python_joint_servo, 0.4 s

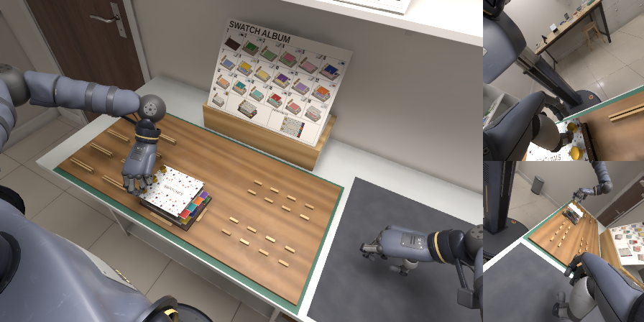R joints 69 74 -80 77 124 -79 -94, 465 -433 115, 0 0 -100, 0 100 0, 17, tips 17 24 107, 17 69 107, 6 43 74, -10 40 66, -21 39 60. L joints 85 49 -102 105 118 -91 -115, 362 212 108, -4 -1 -100, 98 19 -4, 26, tips 15 -26 124, 23 -67 125, 6 -68 125, -10 -40 67, -21 -39 59. Torso joints 705. Base. Camera 92 -241 748, 58 29 -76, 48 -87 3
right.servo_j([1.210, 1.287, -1.396, 1.349, 2.171, -1.386, -1.642])
right.gripper.move(0.017)
right.move_thumb(0.017, 0.024, 0.107)
right.move_index(0.017, 0.069, 0.107)
right.move_middle(0.006, 0.043, 0.074)
right.move_ring(-0.010, 0.040, 0.066)
right.move_little(-0.021, 0.039, 0.060)
left.servo_j([1.477, 0.855, -1.787, 1.841, 2.067, -1.594, -2.014])
left.gripper.move(0.026)
left.move_thumb(0.015, -0.026, 0.124)
left.move_index(0.023, -0.067, 0.125)
left.move_middle(0.006, -0.068, 0.125)
left.move_ring(-0.010, -0.040, 0.067)
left.move_little(-0.021, -0.039, 0.059)
torso.move(0.705)
base.move(0.000, 0.000, 0.000)

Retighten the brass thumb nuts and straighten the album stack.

right.servo_j([1.205, 1.285, -1.398, 1.347, 2.172, -1.382, -1.645])
right.move_thumb(0.017, 0.023, 0.107)
right.move_ring(-0.010, 0.040, 0.065)
right.move_little(-0.021, 0.039, 0.059)
left.servo_j([1.450, 0.945, -1.763, 1.860, 2.093, -1.461, -1.835])
left.move_index(0.023, -0.068, 0.125)
torso.move(0.708)
